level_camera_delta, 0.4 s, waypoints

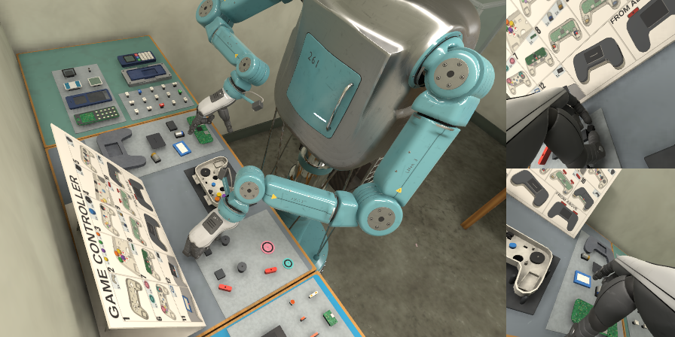R -22 687 718, 0 100 -1, -97 0 -23, 72, tips 15 -12 123, 15 105 124, 6 44 74. L -7 758 374, 0 100 0, 73 0 69, 7, tips 17 -31 106, 18 -63 108, 6 -43 74. Base. Camera 756, 12 76 64, 99 -15 0

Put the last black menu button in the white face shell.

Rt500500500i500500500m500500500 L500500500500500500493t500495500i500505500m500500500 B500500500
